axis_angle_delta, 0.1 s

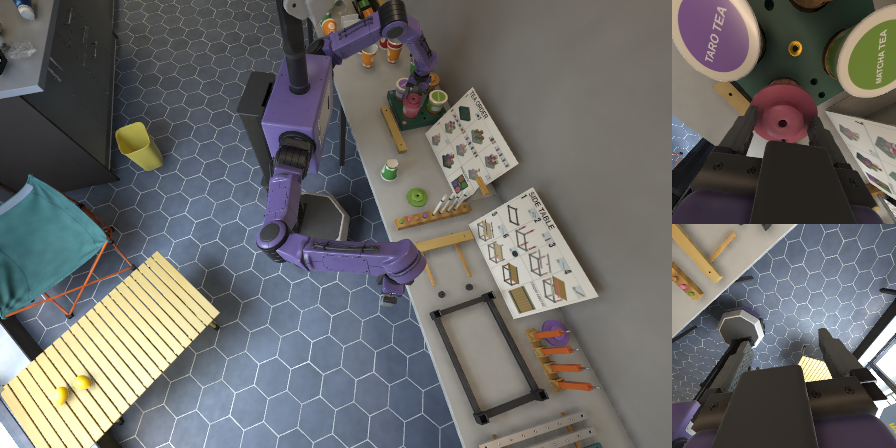R 412 -574 432, 0 0 -100, 0 -100 0, 94. L 482 425 146, 0 0 -100, 92 -38 0, 74. Base. Camera 306 -788 1264, -7 40 -91, 99 17 0

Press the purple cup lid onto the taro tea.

right position: 0.0 0.0 0.0
left position: -0.1 -0.1 1.6; rotation: 0.51 -0.86 -0.05 0.1
base: 0.0 0.0 0.0
